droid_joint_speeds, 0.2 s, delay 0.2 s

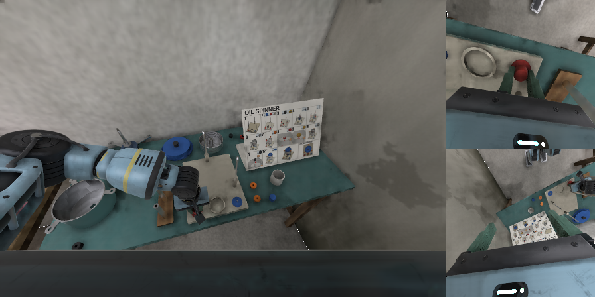R joints 20 139 33 102 148 -103 34, 302 -308 605, 0 0 -100, 0 100 0, 110. L joints 98 27 -116 112 70 -65 105, 362 106 46, 0 0 -100, -25 97 0, 26. Torso joints 474. Base. Camera 146 0 633, 67 0 -74, 0 -100 0

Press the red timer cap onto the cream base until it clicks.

[-0.01, 0.00, 0.00, -0.01, 0.00, 0.00, 0.00, 0.00, -0.05, -0.01, -0.01, -0.05, -0.03, 0.02, -0.01, 1.00, 0.000, 0.000, 0.000, 0.00]
